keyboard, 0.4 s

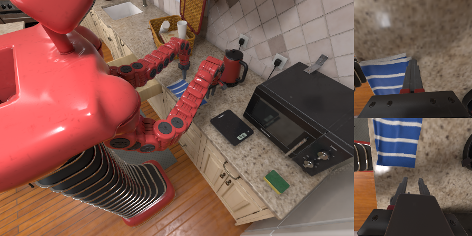R 181 772 734, 1 99 11, 84 -7 54, 30. L 25 850 1002, 0 100 0, 84 0 55, 0. Camera 1811, -3 81 59, 100 4 0

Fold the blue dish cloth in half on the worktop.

L> f3
